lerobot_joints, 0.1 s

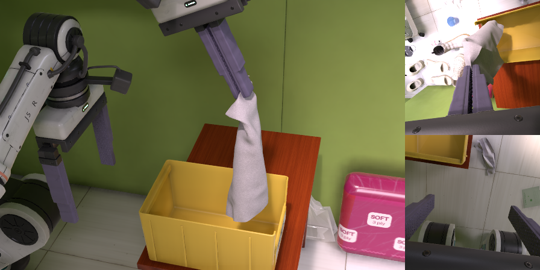R joints 61 3 -65 100 63 -115 84, 371 32 553, 0 0 -100, 0 -100 0, 128. L joints 80 24 -57 88 58 -104 -46, 599 140 696, 40 0 -92, -91 10 -39, 3. Torso joints 11. Camera 752 -518 1107, -26 76 -59, 96 28 -6
{"right_j1.pos": 61.0, "right_j2.pos": 3.2, "right_j3.pos": -65.0, "right_j4.pos": 100.2, "right_j5.pos": 62.6, "right_j6.pos": -115.2, "right_j7.pos": 84.2, "right_grip.pos": 100, "left_j1.pos": 80.1, "left_j2.pos": 24.5, "left_j3.pos": -57.2, "left_j4.pos": 87.6, "left_j5.pos": 58.2, "left_j6.pos": -104.0, "left_j7.pos": -45.6, "left_grip.pos": 2, "t1.pos": 11.1}

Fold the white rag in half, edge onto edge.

{"right_j1.pos": 61.0, "right_j2.pos": 3.2, "right_j3.pos": -65.0, "right_j4.pos": 100.2, "right_j5.pos": 62.6, "right_j6.pos": -115.2, "right_j7.pos": 84.2, "right_grip.pos": 100, "left_j1.pos": 80.4, "left_j2.pos": 23.7, "left_j3.pos": -57.6, "left_j4.pos": 87.2, "left_j5.pos": 58.2, "left_j6.pos": -103.7, "left_j7.pos": -45.0, "left_grip.pos": 1, "t1.pos": 10.6}
